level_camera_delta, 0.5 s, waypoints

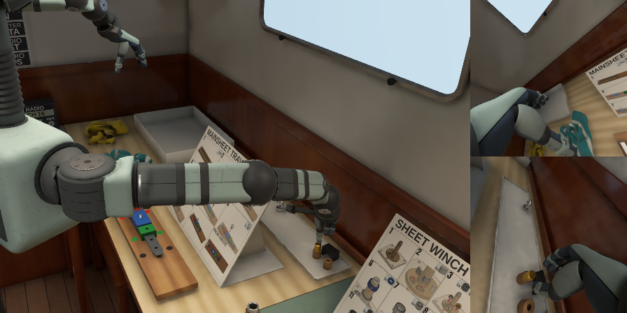R 254 759 1042, 0 100 0, 37 0 93, 31, tips 13 18 104, 18 61 105, 3 61 105, -11 61 102. L -290 380 1315, 0 100 0, -61 0 -79, 81, tips 13 10 103, 18 -89 104, 3 -89 105, -11 -90 102. Base. Camera 1660, 1 45 89, 100 -3 0

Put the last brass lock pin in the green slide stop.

R497504504500501500499t500500500i500499500m500500500r500500500 L500500500 B500500500
